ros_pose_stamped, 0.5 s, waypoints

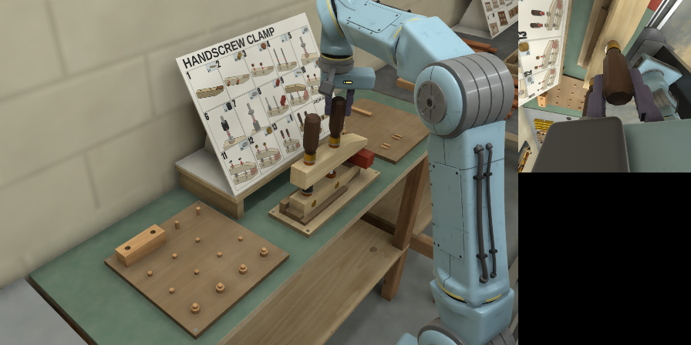R 469 -197 223, 0 0 -100, -81 -59 0, 29. Base. Camera 16 562 665, 53 -63 -57, -76 -65 0
pose: {position: {x: 0.4689, y: -0.1972, z: 0.2229}, orientation: {x: -0.891, y: 0.453, z: 0.000, w: 0.001}}
gripper: {position: 0.0288}
base: {forward: 0.0000, left: 0.0000, turn_left: 0.000}

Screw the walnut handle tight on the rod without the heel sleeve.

pose: {position: {x: 0.4721, y: -0.2119, z: 0.2228}, orientation: {x: -0.544, y: 0.839, z: 0.004, w: 0.001}}
gripper: {position: 0.0010}
